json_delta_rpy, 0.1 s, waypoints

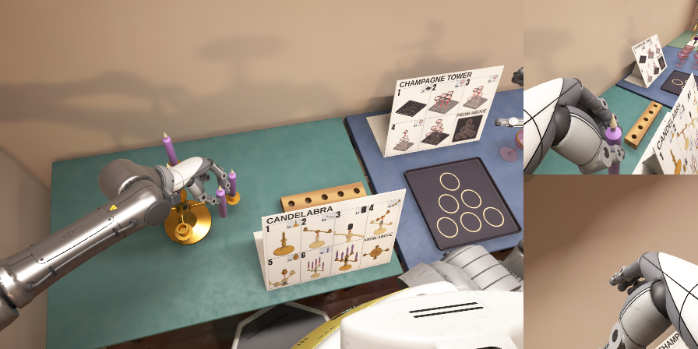R 316 -593 558, 86 51 -11, 51 -80 30, 104, tips 9 -10 133, 25 112 135, 7 113 135, -11 113 131. L 485 51 381, -43 -35 -83, -61 79 -2, 14, tips 16 -35 134, 26 -64 135, 7 -66 135, -11 -47 61. Base. Camera 185 170 1123, 36 -28 -89, -50 -86 7

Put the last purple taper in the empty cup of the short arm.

{"right": {"position": {"x": 0.1, "y": -0.3, "z": -0.1}, "rotation": {"roll": -0.1, "pitch": 0.0, "yaw": 0.0}}, "left": {"position": {"x": 11.9, "y": 76.8, "z": 6.0}, "rotation": {"roll": 0.3, "pitch": 0.3, "yaw": -0.7}, "grip": 0.01, "thumb": {"thumb_x": 0.8, "thumb_y": -12.8, "thumb_z": -3.6}, "index": {"index_x": -0.8, "index_y": 6.8, "index_z": -2.6}, "middle": {"middle_x": -0.5, "middle_y": 6.0, "middle_z": -2.3}, "ring": {"ring_x": 0.0, "ring_y": 0.6, "ring_z": -0.1}}, "base": {"forward": 0.0, "left": -0.5, "turn_left": 0.0}}
